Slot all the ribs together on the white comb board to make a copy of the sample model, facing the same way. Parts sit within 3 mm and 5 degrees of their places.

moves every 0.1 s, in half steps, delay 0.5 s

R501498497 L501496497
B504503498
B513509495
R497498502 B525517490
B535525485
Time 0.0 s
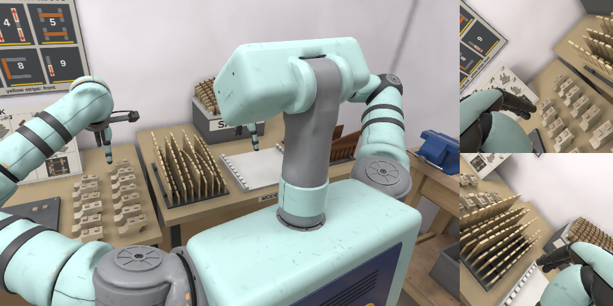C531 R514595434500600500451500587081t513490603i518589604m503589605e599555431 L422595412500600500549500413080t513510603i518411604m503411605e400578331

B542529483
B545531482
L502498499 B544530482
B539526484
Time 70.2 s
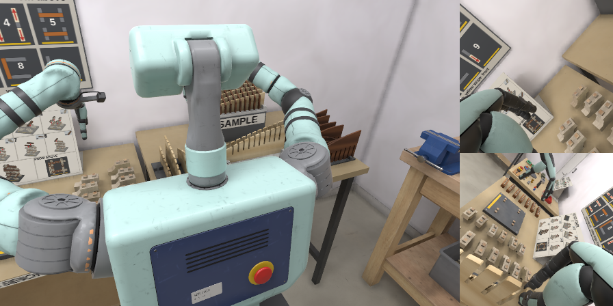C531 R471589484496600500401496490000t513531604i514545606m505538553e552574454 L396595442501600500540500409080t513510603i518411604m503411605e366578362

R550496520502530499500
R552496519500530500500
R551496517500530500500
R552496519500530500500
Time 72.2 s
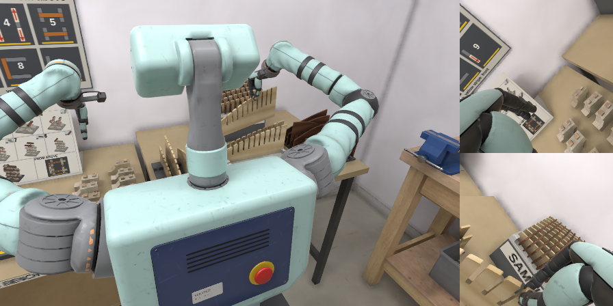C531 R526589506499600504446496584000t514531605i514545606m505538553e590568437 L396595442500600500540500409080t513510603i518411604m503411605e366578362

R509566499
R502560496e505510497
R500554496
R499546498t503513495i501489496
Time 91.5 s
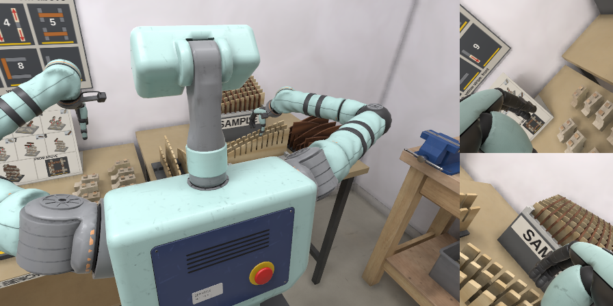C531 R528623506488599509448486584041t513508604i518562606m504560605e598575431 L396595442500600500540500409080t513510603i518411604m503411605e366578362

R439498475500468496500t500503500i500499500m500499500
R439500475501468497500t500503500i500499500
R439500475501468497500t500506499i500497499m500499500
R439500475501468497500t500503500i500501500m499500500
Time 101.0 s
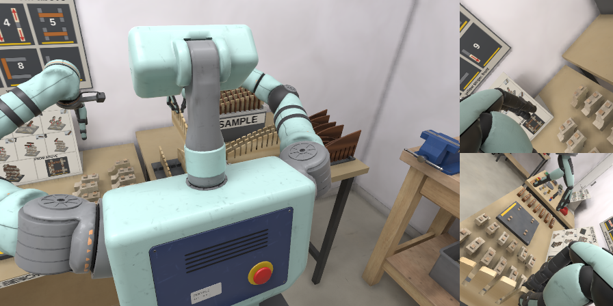C531 R461593480499600500403500476002t512530605i517544606m504546604e544572455 L396595441501600500540500409080t513510603i518411604m503411605e366578362

R556498514498530501500
R555498512498530501500
R555496512500530500500
R555496512500530500500
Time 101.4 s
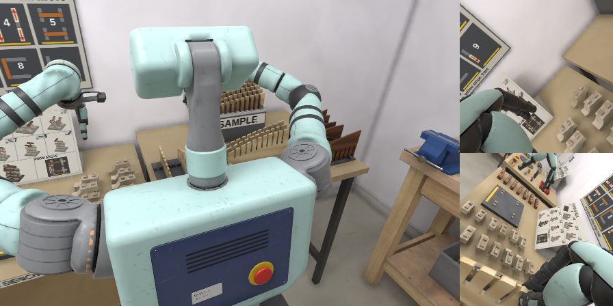C531 R473593483499600500400499499002t513530605i517544606m504546604e558571453 L396595442501600500540500409080t513510603i518411604m503411605e366578362

R555498512498530501500
R555498512498530501500
R558498513500530500500t504511496i500496498
R558498513499530498500
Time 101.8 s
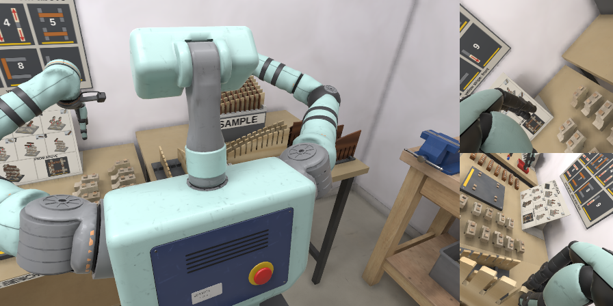C531 R486593487498600500403498523002t513530605i517544606m504546604e571570449 L396595442501600500540500409080t513510603i518411604m503411605e366578362

R557498511500530500500
R555496512500530500500
R555494512500530500500
R557496511500530500500
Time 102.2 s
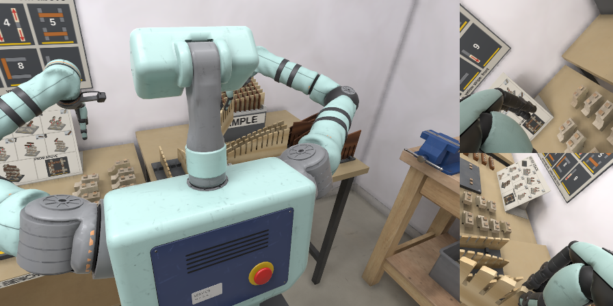C531 R498594490497600500411498545002t513530605i517544606m504546604e581568443 L396595442501600500540500409080t513510603i518411604m503411605e366578362

R557498511500530500500
R554498510500530500500
R554498510500530500500
R553502511500530500500
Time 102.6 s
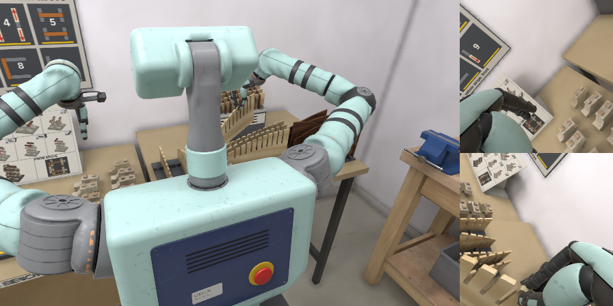C531 R511594493497600500423498564002t514531605i518544606m504546604e589566437 L396595442500600500540500409080t513510603i518411604m503411605e366578362

R550514511498530501500
R549528509500528500500t502510497
R539546508500522500500
R526558506500514500500
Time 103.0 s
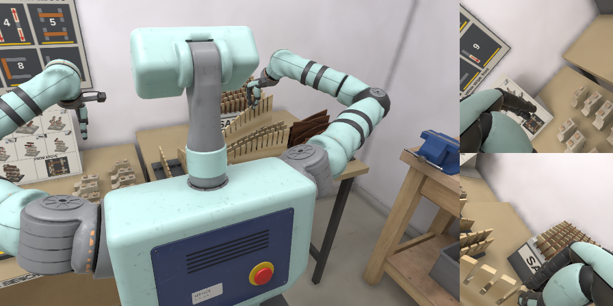C531 R524594496497600501440497580002t514531605i518544606m504546604e595564431 L396595442500600500540500409080t513510603i518411604m503411605e366578362

R518558503500510500500
R514554501500508500500
R512546500500506500500
R509538499500506500500
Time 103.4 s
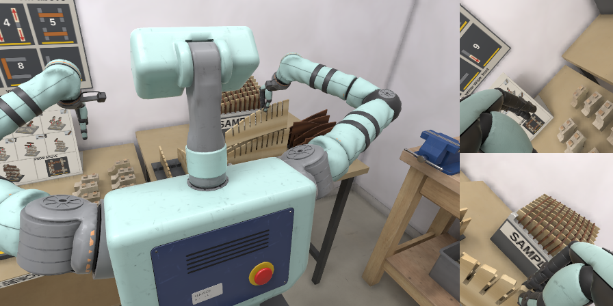C531 R535598499496600501460498592002t514531605i518544606m504546604e599564426 L396595442500600500540500409080t513510603i518411604m503411605e366578362

R506534499
R506528499502504499500
R506520499
R503514498500502500500
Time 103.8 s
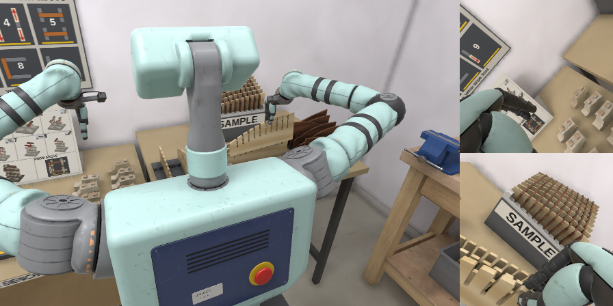C531 R540612501496600501469498595002t514530605i518544606m504545604e601566425 L396595442500600500540500409080t513510603i518411604m503411605e366578362

R502508496
R501504497
R501500497
hold
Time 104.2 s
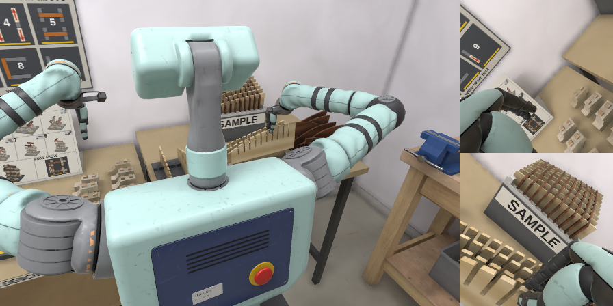C531 R542620501496600501472498596002t514530605i518544606m504545604e601567425 L396595442500600500540500409080t513510603i518411604m503411605e366578362

hold
hold
hold
R498496497
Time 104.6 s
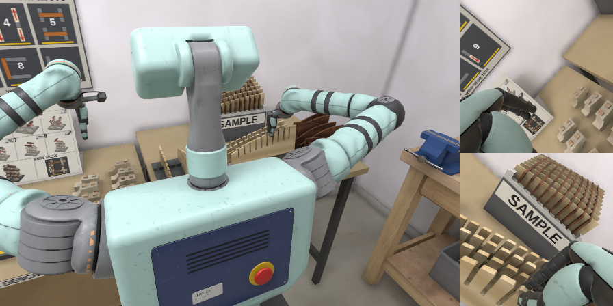C531 R543623501496600501473498596002t514530605i518544606m504545604e602568425 L396595442500600500540500409080t513510603i518411604m503411605e366578362

hold
hold
Rt501511497
hold
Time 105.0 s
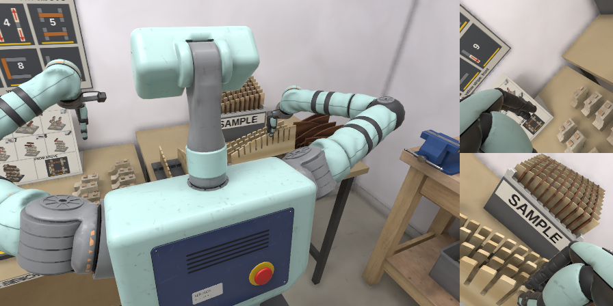C531 R543623501496600501473498596002t514530605i518544606m504545604e602568425 L396595442500600500540500409080t513510603i518411604m503411605e366578362

hold
R497494499
R497494502
R498494504503498501500e493496508
